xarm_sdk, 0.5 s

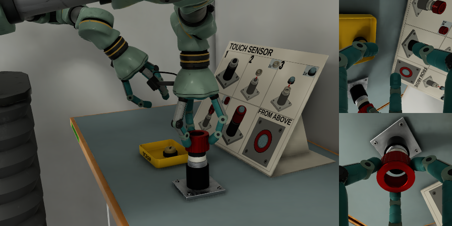R 526 -64 119, 0 0 -100, 90 43 0, 45, tips 0 -30 146, 27 16 146, -26 15 146. L 526 194 160, 61 -3 -79, 58 69 43, 53, tips 0 35 147, 30 -18 147, -30 -17 147. Base. Camera 191 -865 409, 31 91 -26, 94 -34 -4
right.set_servo_cartesian([526.2, -63.5, 119.0, -179.9, 0.2, 115.6])
right.set_gripper_position(269)
right.move_thumb(0.0, -30.1, 146.0)
right.move_index(26.8, 16.0, 145.8)
right.move_middle(-26.3, 14.7, 146.0)
left.set_servo_cartesian([526.0, 193.9, 159.8, 151.4, 26.1, 126.4])
left.set_gripper_position(320)
left.move_thumb(0.0, 34.6, 146.8)
left.move_index(30.2, -17.8, 146.7)
left.move_middle(-30.0, -17.3, 146.7)
base.move(0.0, 0.0, 0.0)

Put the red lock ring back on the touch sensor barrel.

right.set_servo_cartesian([526.0, -62.7, 106.4, -179.9, 0.2, 115.6])
right.set_gripper_position(181)
right.move_thumb(0.0, -10.7, 138.7)
right.move_index(-1.5, 0.3, 129.9)
right.move_middle(1.8, 1.9, 132.0)
left.set_servo_cartesian([525.5, 193.9, 159.3, 151.4, 26.1, 126.4])
left.set_gripper_position(317)
left.move_thumb(0.0, 34.1, 146.6)
left.move_index(29.6, -17.2, 147.0)
left.move_middle(-29.9, -17.4, 146.8)
